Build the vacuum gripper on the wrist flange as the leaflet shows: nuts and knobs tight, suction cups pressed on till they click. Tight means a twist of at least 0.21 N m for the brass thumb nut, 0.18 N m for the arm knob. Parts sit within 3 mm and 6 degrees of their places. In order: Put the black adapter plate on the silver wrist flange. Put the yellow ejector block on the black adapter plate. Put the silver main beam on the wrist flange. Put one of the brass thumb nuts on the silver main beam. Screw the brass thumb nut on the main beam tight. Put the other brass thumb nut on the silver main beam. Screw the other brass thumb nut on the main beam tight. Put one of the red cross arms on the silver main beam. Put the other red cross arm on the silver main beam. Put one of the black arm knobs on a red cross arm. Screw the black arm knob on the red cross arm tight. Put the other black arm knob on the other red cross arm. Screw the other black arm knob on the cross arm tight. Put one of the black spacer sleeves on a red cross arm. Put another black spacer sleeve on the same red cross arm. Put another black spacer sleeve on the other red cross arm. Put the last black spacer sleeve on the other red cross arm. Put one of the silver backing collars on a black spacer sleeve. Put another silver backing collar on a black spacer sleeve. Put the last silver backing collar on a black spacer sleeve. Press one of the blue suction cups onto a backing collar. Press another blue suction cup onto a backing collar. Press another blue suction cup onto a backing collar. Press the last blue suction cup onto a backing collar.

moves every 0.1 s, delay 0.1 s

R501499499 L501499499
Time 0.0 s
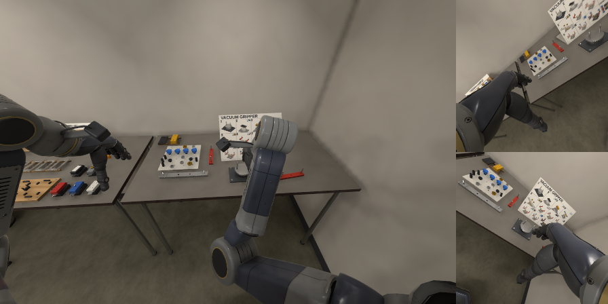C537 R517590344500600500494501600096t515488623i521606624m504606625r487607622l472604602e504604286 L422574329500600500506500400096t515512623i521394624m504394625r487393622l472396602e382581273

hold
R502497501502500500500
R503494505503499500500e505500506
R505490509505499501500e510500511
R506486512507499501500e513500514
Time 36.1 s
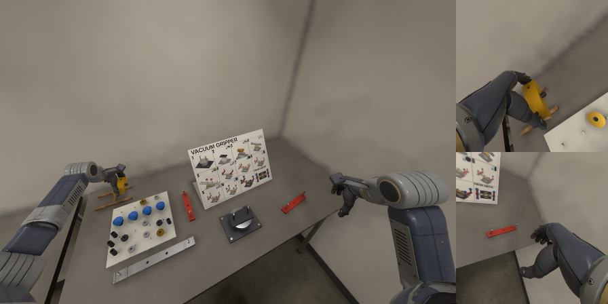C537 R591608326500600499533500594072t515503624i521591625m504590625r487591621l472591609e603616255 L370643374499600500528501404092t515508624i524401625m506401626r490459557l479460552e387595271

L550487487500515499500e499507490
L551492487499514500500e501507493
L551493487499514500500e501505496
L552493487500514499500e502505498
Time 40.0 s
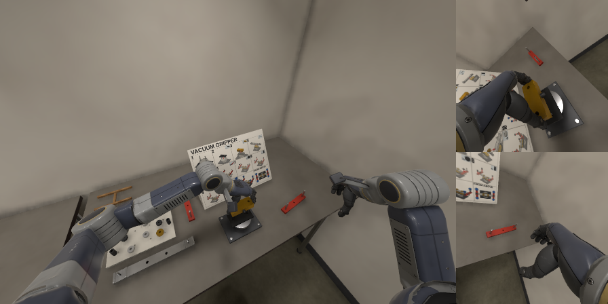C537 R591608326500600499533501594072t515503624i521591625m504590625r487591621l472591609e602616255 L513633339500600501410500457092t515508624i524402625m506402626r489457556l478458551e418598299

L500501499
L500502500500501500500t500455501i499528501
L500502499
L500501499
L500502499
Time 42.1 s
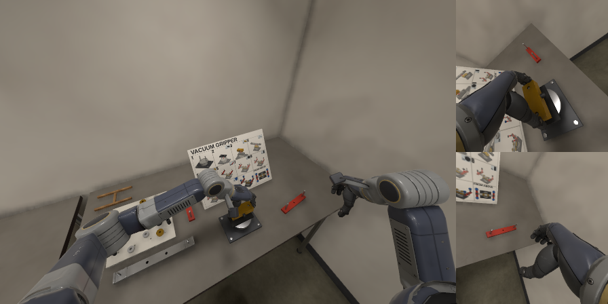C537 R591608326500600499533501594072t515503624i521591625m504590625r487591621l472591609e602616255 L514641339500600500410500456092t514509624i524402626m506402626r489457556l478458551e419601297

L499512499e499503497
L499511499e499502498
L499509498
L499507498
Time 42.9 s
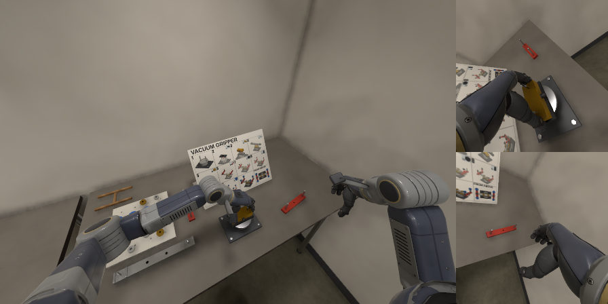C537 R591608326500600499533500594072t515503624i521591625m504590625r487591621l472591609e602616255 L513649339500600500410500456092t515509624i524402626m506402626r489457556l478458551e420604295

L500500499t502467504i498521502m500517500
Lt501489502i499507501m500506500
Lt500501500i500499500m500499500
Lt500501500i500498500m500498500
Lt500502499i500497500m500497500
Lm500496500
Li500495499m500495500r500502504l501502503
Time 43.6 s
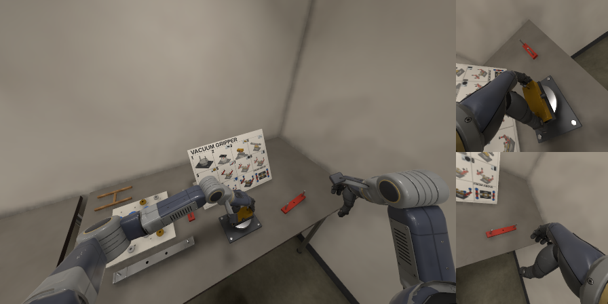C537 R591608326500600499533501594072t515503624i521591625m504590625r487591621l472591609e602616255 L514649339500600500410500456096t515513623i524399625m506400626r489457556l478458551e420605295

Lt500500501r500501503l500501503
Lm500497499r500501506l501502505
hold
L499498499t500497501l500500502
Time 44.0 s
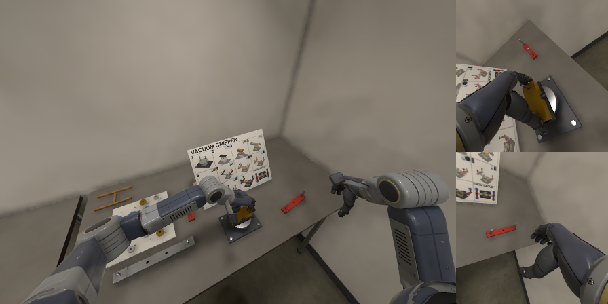C537 R591608326500600499533500594072t515503624i521591625m504590625r487591621l472591609e602616255 L514649339500600500410500456096t515515622i524394624m506395626r490459560l478460555e420605295

L499492499r500500502l500500502
L499483499t500496501r500500502
L500472500t500498501r500500502l501500502
L498464499500498500500t500500501r500500502e498483510
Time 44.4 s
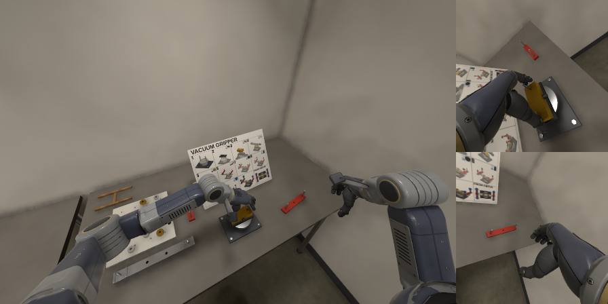C537 R591608326500600499533501594072t515503624i521591625m504590625r487591621l472591609e602616255 L513645339500600500410500456096t515512623i524394624m506394625r490459564l478461558e419603296

L487465495500493500500t500501500l501500501e489486504
L474471491500487500500r500501501e480493494
L463483489500484500500e472503483
L456495487500483500500e470509475
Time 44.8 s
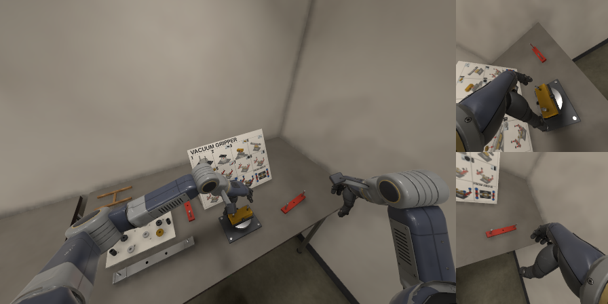C537 R591608326500600499533501594072t515503624i521591625m504590625r487591621l472591609e602616255 L508631337500600500415500447096t515512623i524394624m506394625r490459566l479461559e414598297

L454503486499482500500e471513469
L455505487500482500500e474512467
L456506487500483501500
L456507487499483501500
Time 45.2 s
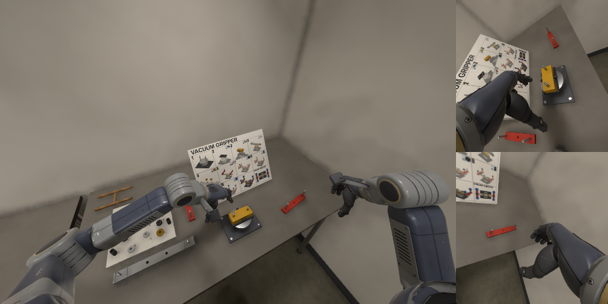C537 R591608326500600499533500594072t515503624i521591625m504590625r487591621l472591609e602616255 L489631332501600501433501426096t515512623i524394624m506393625r490460566l479461559e402603284

L458506488499484500500
L461505488500485500500
L466505490500487501500
L473504492500489501500e492503477
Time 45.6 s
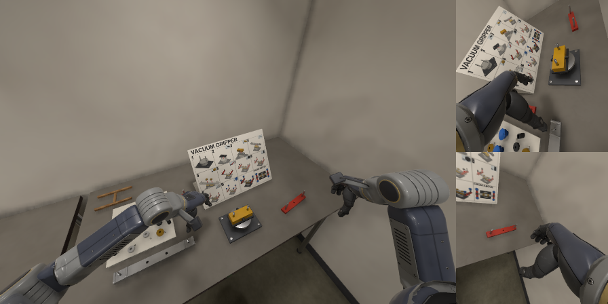C537 R591608326500600499533501594072t515503624i521591625m504590625r487591621l472591609e603616255 L471633327501600501453501412096t515512623i524394624m506393625r490460566l479461559e394609266

L481503494500492501500e494500484
L486502496500495500500
L493501497499497500500
hold
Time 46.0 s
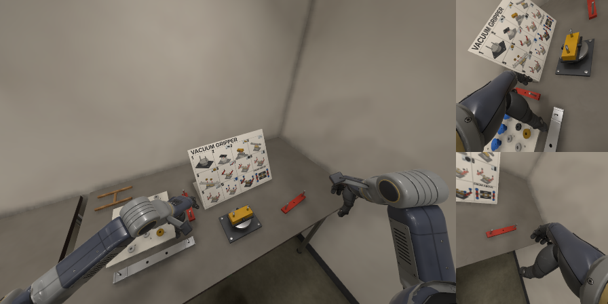C537 R591608326500600499533500594072t515503624i521591625m504590625r487591621l472591609e602616255 L461635325500600501465501406096t515512623i524394624m506393625r490460566l479461559e391611257

L500499499
hold
B500499500
B498491501
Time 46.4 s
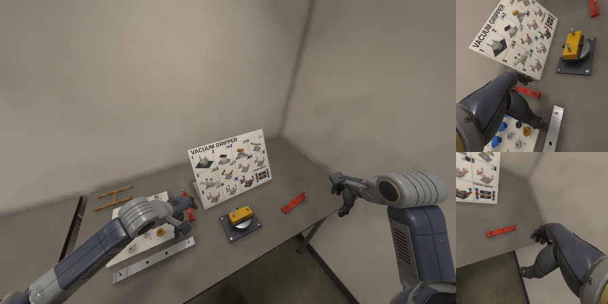C537 R591608326500600499533501594072t515503624i521591625m504590625r487591621l472591609e602616255 L461635325500600500466500406096t515512623i524394624m506393625r490460566l479461559e391610257

B496477504
B494464507
B493455508
B492452508
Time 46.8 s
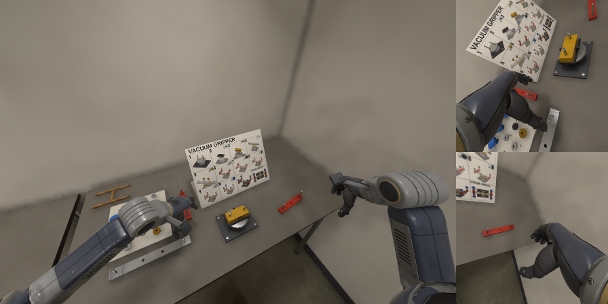C537 R592608326501600499533500594072t515503624i521591625m504590625r487591621l472591609e605616255 L462635325500600500466500406096t515512623i524394624m506393625r490460566l479461559e394610258

B493456507
B495468506
B497484503
hold
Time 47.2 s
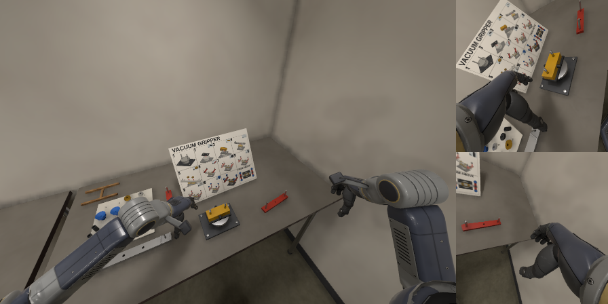C537 R590609326499600500533501594072t515503624i521591625m504590625r487591621l472591609e600616256 L460634325499600500465500406096t515512623i524394624m506393625r490460566l479461559e388610258

hold
hold
hold
hold
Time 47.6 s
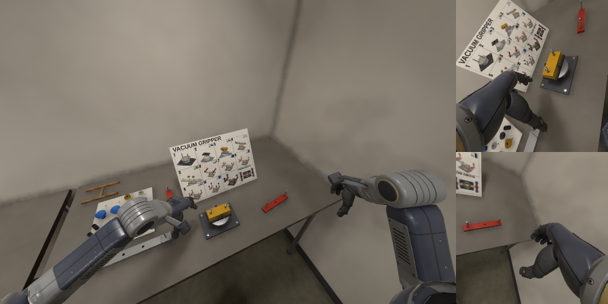C537 R591608326501600499533500594072t515503624i521591625m504590625r487591621l472591609e604616255 L461635325500600500466500406096t515512623i524394624m506393625r490460566l479461559e393610257

hold
hold
hold
hold
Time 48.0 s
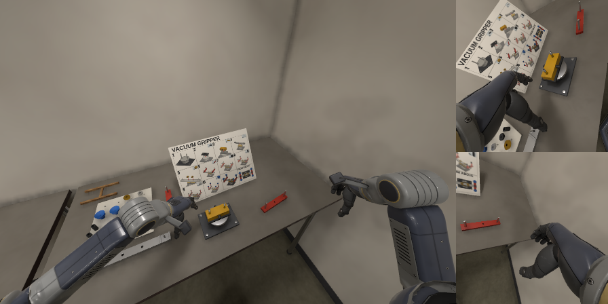C537 R591608326500600499533501594072t515503624i521591625m504590625r487591621l472591609e602616255 L461635325500600500465500406096t515512623i524394624m506393625r490460566l479461559e391610258

L498500499t500499500i500501500m501502500
L494501497500497500500t500491501i500509501m501510500
L486502495500494500500t500488501i500514501m500513500
L476504492500491500500t500486500i500513500m500513500
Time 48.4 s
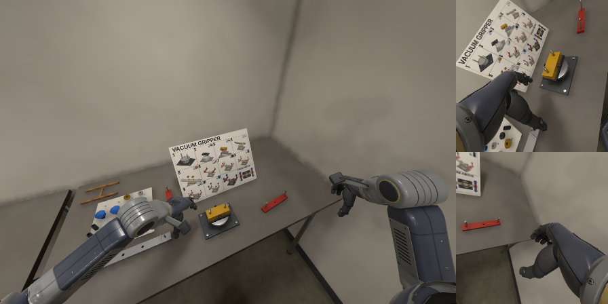C537 R591608326500600499533501594072t515503624i521591625m504590625r487591621l472591609e602616255 L460635325500600500467500406096t515509624i524398625m507397625r490460566l479461559e391611256

L467505490500488500500t500488500i500512500m500513500
L460506488500485500500t500487500i500512500m500512500
L455506487500483500500t500488500i500512500m500512500e498499458
L454506487500483500500t500494500i500505500m500505500e499496459
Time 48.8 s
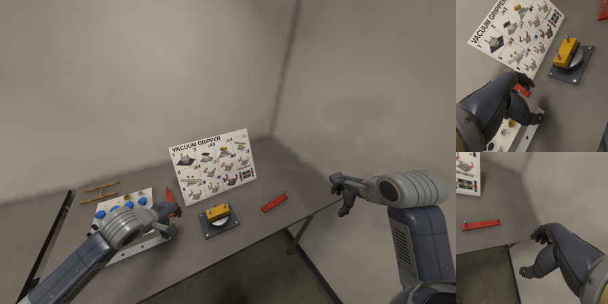C537 R591608326500600499533500594072t515503624i521591625m504590625r487591621l472591609e603616255 L446637321500600500484500401061t515492624i524416625m506415625r490460566l479461559e390613242

L453507488500483501500t500497500i500504500m500505500
L454507487500483501500t500501500i500501500m500501500
L455508486500483500500t500490499i499506499m500505499r500500499l500500499e506495466
L458511485500484500500t500498500i500501500m500501500r501500500l500501500e500486470
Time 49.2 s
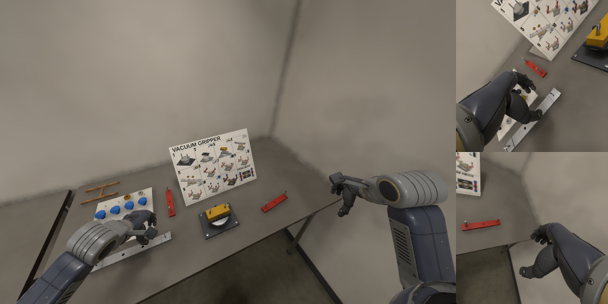C537 R591608326500600499533500594072t515503624i521591625m504590625r487591621l472591609e603616255 L426641316500600500511500401047t515485624i524423625m506422625r490460566l479461559e391611224

L462514486500485501500t500491499i500505500m500505499r500500499l500500499e490476476
L470516490500487501500t500503501i500498501m500499501r500500501l500500501e485472487
L480517494500489500500i500498500e486477495
L490516497500493500500e492487500
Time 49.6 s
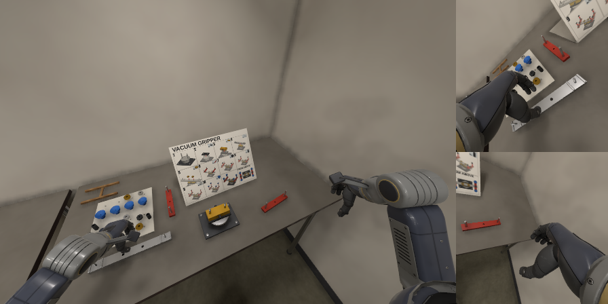C537 R591608326500600499533500594072t515503624i521591625m504590625r487591621l472591609e603616256 L410646311499600500533500406037t515478624i524427625m506426625r490460565l479461559e388602213

L497513499500497500500e497496502
L500507499e499499502
hold
hold
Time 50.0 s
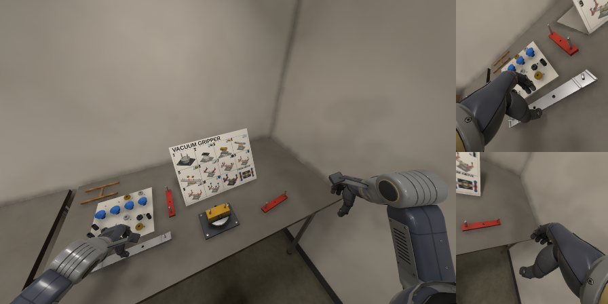C537 R591608326500600499533501594072t515503624i521591625m504590625r487591621l472591609e603616255 L407652310500600500539500408044t515483625i524424625m506424626r490460566l478461560e386599213

hold
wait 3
L501500500500499500500
hold
L500500499
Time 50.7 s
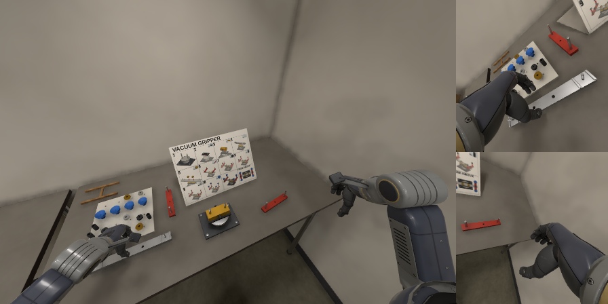C537 R591608326500600499533500594072t515503624i521591625m504590625r487591621l472591609e603616256 L407652311500600500540500408044t515483625i524424625m506424626r490460566l478461560e386600213

hold
hold
L500506499e495494502
L501513499e492490505
L501517499e492491506
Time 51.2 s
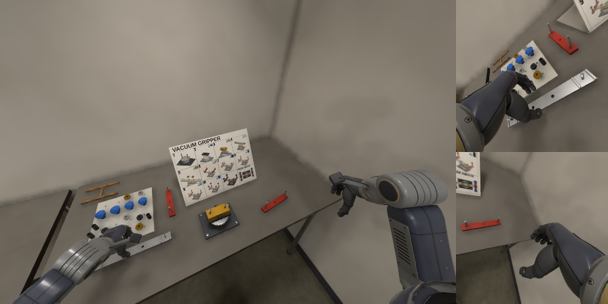C537 R591608326500600499533500594072t515503624i521591625m504590625r487591621l472591609e603616256 L407654311499600500540500408044t515483625i524424625m506424626r490460566l478461560e385599214

L501517499e493493507
L500515499e495495506
L501512500e497498506
L501510499e497498505
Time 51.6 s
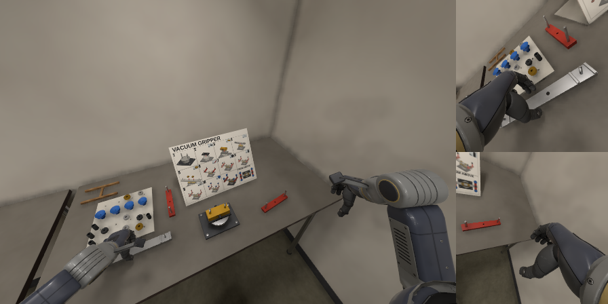C537 R591608326500600499533500594072t515503624i521591625m504590625r487591621l472591609e603616255 L407662310500600500540500408044t515483625i524424625m506424626r490460566l478461560e383595216

L501508499e497497505
hold
L500501499
hold
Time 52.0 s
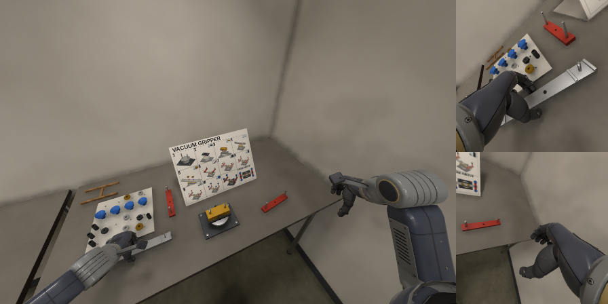C537 R591608326500600499533500594072t515503624i521591625m504590625r487591621l472591609e603616255 L408665310500600500540500408044t515483625i524424625m506424626r490460566l478461560e382595218

hold
Lt500494500i500504500m500505500
Lt500488500i500512500m500512500
Lt500495499i500502500m500502499
Lt501482495i499508498m500508497r500500498l501500498
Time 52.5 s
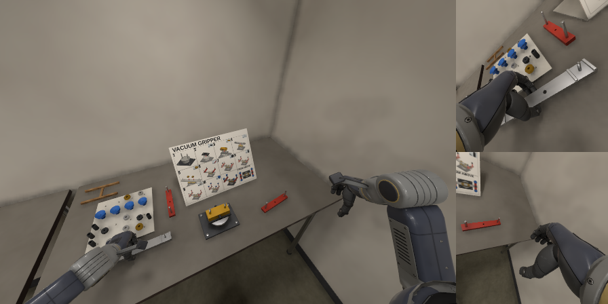C537 R591608326500600499533500594072t515503624i521591625m504590625r487591621l472591609e603616255 L408665310500600500540500408030t515475625i524431625m506431626r490460566l478461560e382595218

Lt503468488i498514496m499515494r500500497l501500497
Lt505459482i498521494m499520492r500500497
Lt505461482r500500497l501500497
Lt505460481i498520493m499520491r500500497
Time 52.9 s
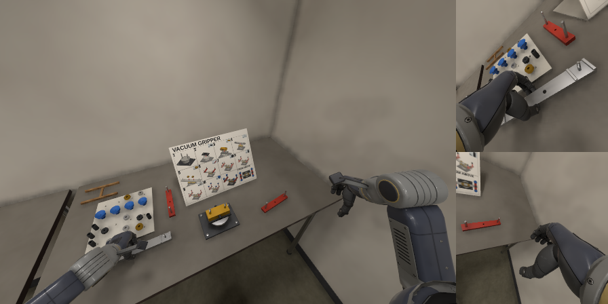C537 R591608326500600499533500594072t515503624i521591625m504590625r487591621l472591609e603616255 L408665310500600500540500408026t515472624i524432625m506431625r490460563l479461557e382595218

Lm499520492r500500497l500500498
Lt504462482r500500497l500500498
Lt504464484i498519494m499518493l500500498
L500498499t504467486i498517495m499517493r500499497l500499498
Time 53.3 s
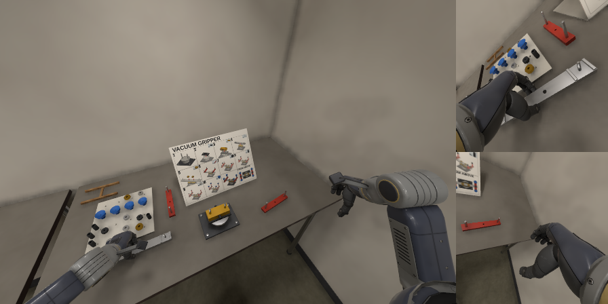C537 R591608326500600499533500594072t515503624i521591625m504590625r487591621l472591609e603616255 L408665310500600500540500408025t515472624i524432625m506431625r490460559l479461554e382595218

L500491499t503468487i498516495m499516494l500499498e493488505
L501482500t503469488e487478510
L505471501t503470488i498515495m500515494r500499499l500499499e487477510
L510461502t503471489
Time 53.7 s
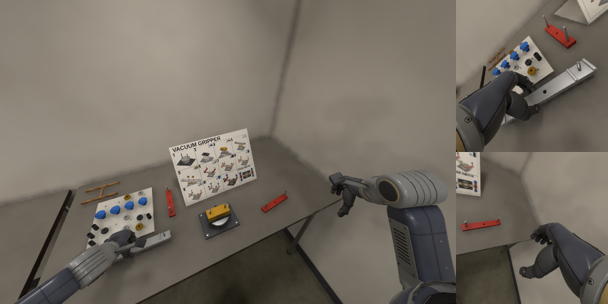C537 R591608326500600499533500594072t515503624i521591625m504590625r487591621l472591609e603616255 L408660310500600500540500408026t515472624i524431625m506431625r490459557l479460552e379590220

L518458505i498515496r499499499l500499499
L526460509
L534467513e494502543
L539474516r500498499e498507555
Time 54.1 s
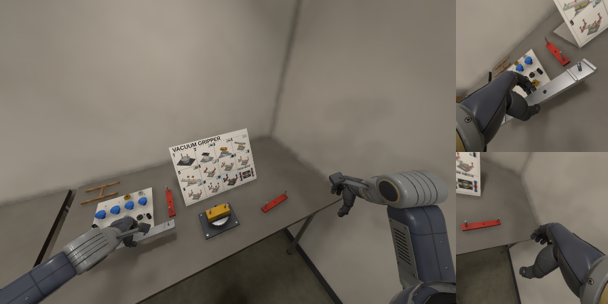C537 R591608326500600499533500594072t515503624i521591625m504590625r487591621l472591609e603616256 L417643314500600500540500408026t515472624i524431625m507431625r490458556l478459551e376585228

L544480517t503472490i498514496e505512563
L547484517m498514495r500499500e513514566
L548486517t503473490e520512567
L548487517m499514495e527509566
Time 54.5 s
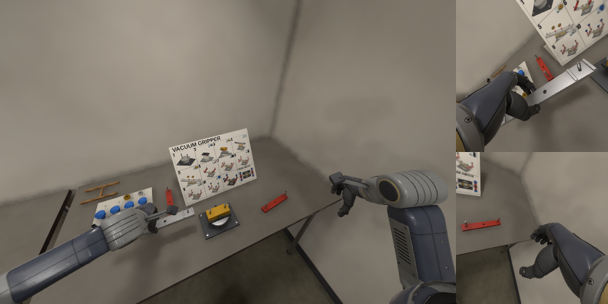C537 R591608326500600499533500594072t515503624i521591625m504590625r487591621l472591609e603616255 L436635321500600500540500408026t515473624i523431625m506431625r490457556l478458551e378590254

L547487517e532506562
L547486518t503470488i499515495m500515494e536502557
L547486518e539498552
L547486518e542495547
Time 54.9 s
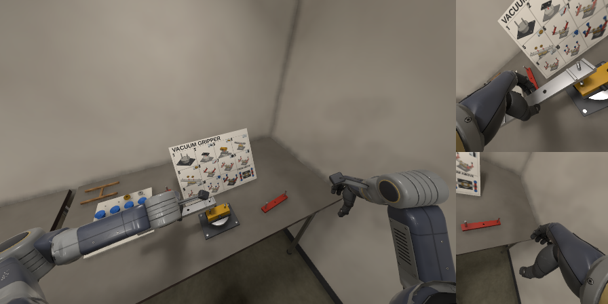C537 R591608326500600499533500594072t515503624i521591625m504590625r487591621l472591609e603616255 L457629330500600500540500408026t515472624i524432625m506431625r490457556l478458551e391592281

L547487518e543494541
L546489518e544492535
L544495517t503469488i498516496m499516494e541494527
L539503515e537497520
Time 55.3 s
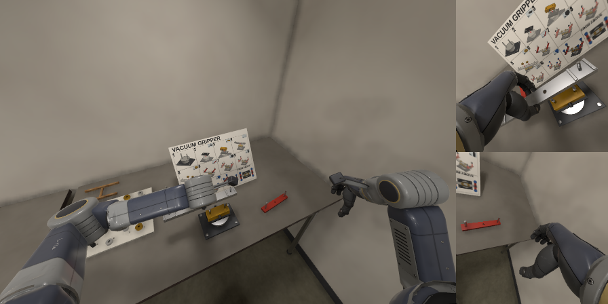C537 R591608326500600499533500594072t515503624i521591625m504590625r487591621l472591609e602616255 L478625338499600499540500408026t515472624i524432625m507431625r490457556l478458551e410590299

L528512510i498516495
L516519506t503470488
L506519502t503471489i498515495m499515494
L501514500
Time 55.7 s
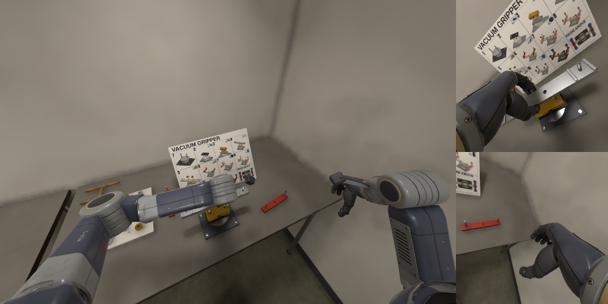C537 R591608326500600499533501594072t515503624i521591625m504590625r487591621l472591609e602616255 L489631342499600499540500408026t515473624i524432625m507431625r490457556l478458551e422590304

L499507499
hold
hold
hold
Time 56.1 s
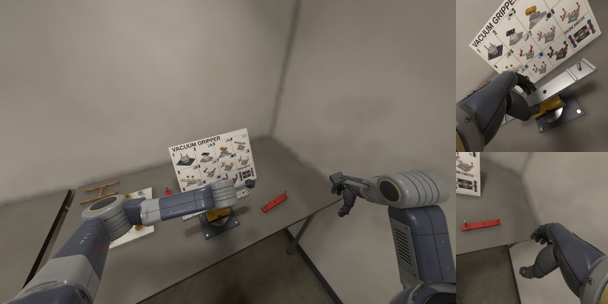C537 R591608326500600499533500594072t515503624i521591625m504590625r487591621l472591609e602616255 L489635343499600500540500408026t515473624i524432625m507431625r490457556l478458551e423593304

hold
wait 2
L498498499
hold
hold
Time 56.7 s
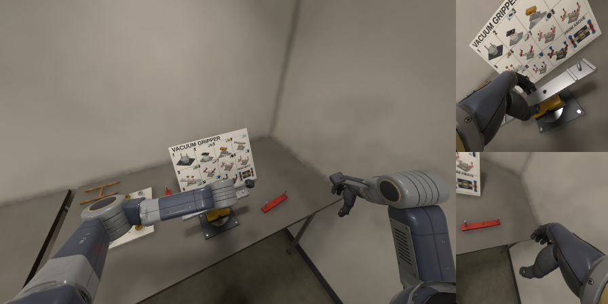C537 R591608326500600499533501594072t515503624i521591625m504590625r487591621l472591609e602616255 L489635343499600500540500408026t515473624i524432625m507431625r490457556l478458551e423593303

hold
L499498497
L499499496
L499500497
L499501498
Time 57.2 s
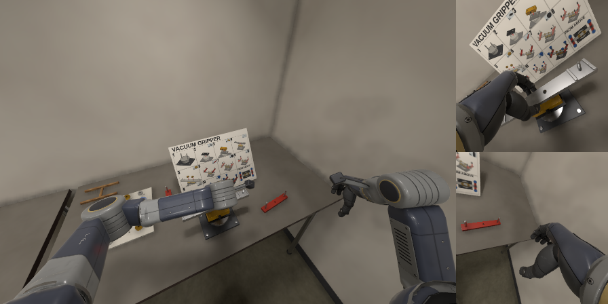C537 R591608326500600499533501594072t515503624i521591625m504590625r487591621l472591609e602616255 L489635342499600500540500408026t515473624i524432625m507431625r490457556l478458551e423593303

hold
hold
hold
L499499499
L500500499
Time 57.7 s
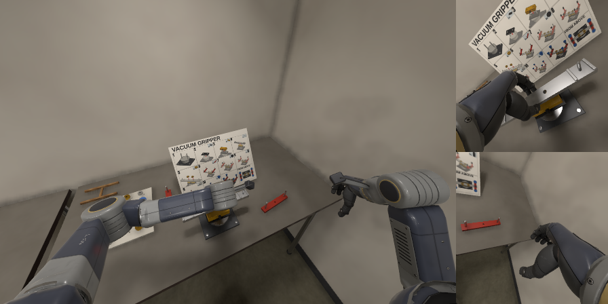C537 R591608326500600499533501594072t515503624i521591625m504590625r487591621l472591609e602616255 L489635342499600500540500408026t515473624i524432625m507431625r490457556l478458551e423593303

L500500498
L499501498
L499502498
L499503499
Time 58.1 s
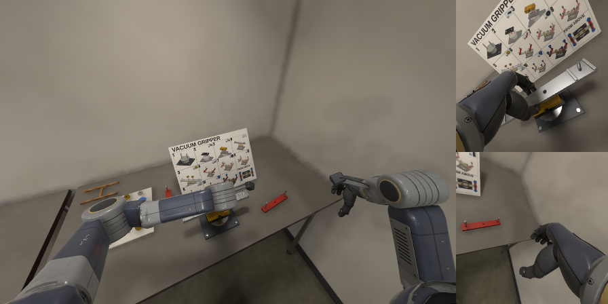C537 R591608326500600499533501594072t515503624i521591625m504590625r487591621l472591609e602616255 L489636342499600500540500408026t515473624i524432625m507431625r490457556l478458551e423594303

hold
hold
hold
L499502499
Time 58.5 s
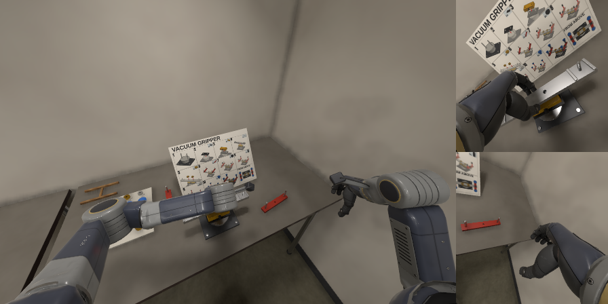C537 R591608326500600499533501594072t515503624i521591625m504590625r487591621l472591609e602616255 L489637342499600500540500408026t515473624i524432625m507431625r490457556l478458551e423594303

L499505499e500499500
L499506499
L499505499
hold
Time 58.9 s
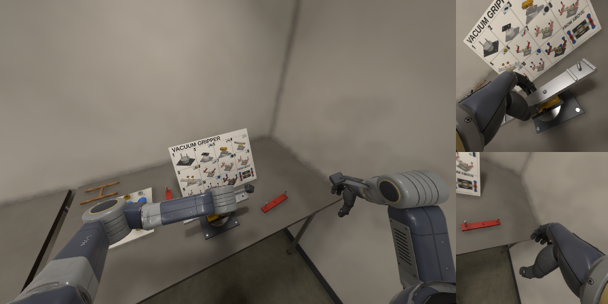C537 R591608326500600499533501594072t515503624i521591625m504590625r487591621l472591609e602616255 L489640342499600500540500408026t515473624i524432625m507431625r490457556l478458551e423595302

hold
L499498499
hold
L499499499
L499502498500499500500
L499505498
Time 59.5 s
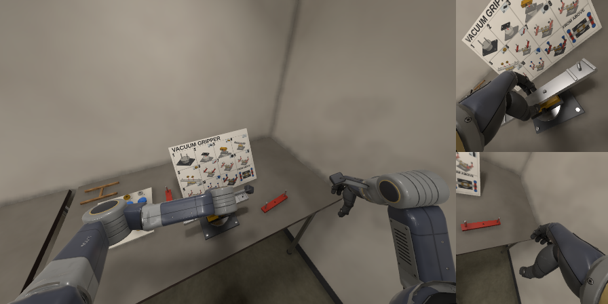C537 R591608326500600499533501594072t515503624i521591625m504590625r487591621l472591609e602616255 L489641342499600500540500408026t515473624i524432625m507431625r490457556l478458551e422595302

L499505498
L499504498
hold
hold
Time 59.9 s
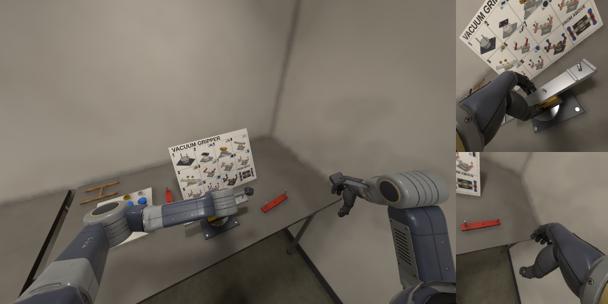C537 R591608326500600499533501594072t515503624i521591625m504590625r487591621l472591609e602616255 L489644342499600500541500409026t515472624i524432625m507431625r490457556l478458551e423597301

hold
L499497499500499500500
hold
L500498499
